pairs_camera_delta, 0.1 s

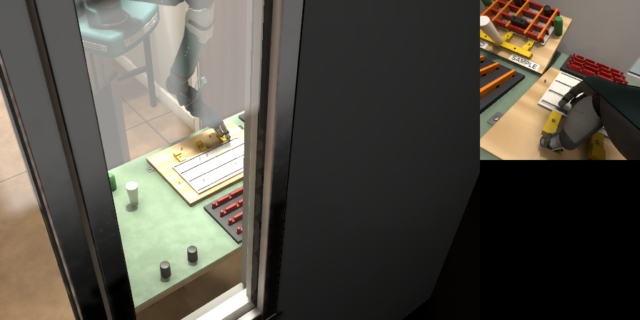R -65 -97 1971, 33 52 79, 60 54 -60, 41, tips 15 8 124, 15 84 126, 6 44 70. Base. Camera 1257, 1 -75 -66

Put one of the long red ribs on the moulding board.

position x=+0 y=-14 z=-12 grip=+4 thumb thumb_x=+0 thumb_y=-3 thumb_z=+0 index index_x=+0 index_y=+4 index_z=+0 middle middle_x=+0 middle_y=+0 middle_z=+3 | base forward=+0 left=+0 turn_left=+0.0
